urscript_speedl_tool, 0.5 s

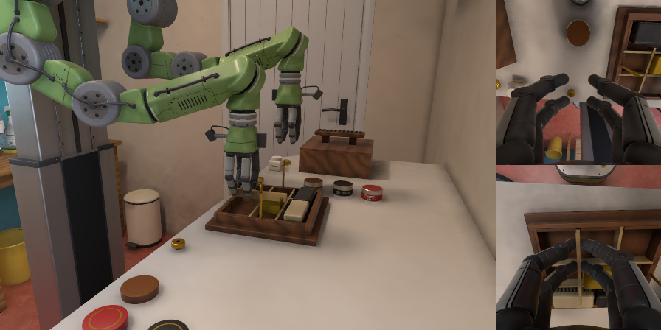R -11 264 759, 0 100 0, 31 0 95, 0, tips 19 -8 146, 18 8 146, -18 9 146, -18 -7 147. L 116 182 977, 0 100 0, -32 0 -95, 25, tips 18 21 147, 18 -21 146, -18 -21 146, -18 21 147. Base. Camera 333, 0 26 97, 100 0 0

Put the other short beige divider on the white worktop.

speedl(in_tool([0.005, -0.039, -0.147, 0.00, 0.00, 0.00]), a=5) # right
rq_move(255) # right
set_thumb([0.000, 0.000, 0.000]) # right
set_index([0.000, 0.000, 0.000]) # right
set_middle([0.000, 0.000, 0.000]) # right
set_ring([0.000, 0.000, 0.000]) # right
speedl(in_tool([-0.002, 0.003, 0.000, 0.00, 0.00, 0.00]), a=5) # left
rq_move(203) # left
set_thumb([0.000, 0.000, 0.000]) # left
set_index([0.000, 0.000, 0.000]) # left
set_middle([0.000, 0.000, 0.000]) # left
set_ring([0.000, 0.000, 0.000]) # left
set_base([0.000, 0.000, 0.000])
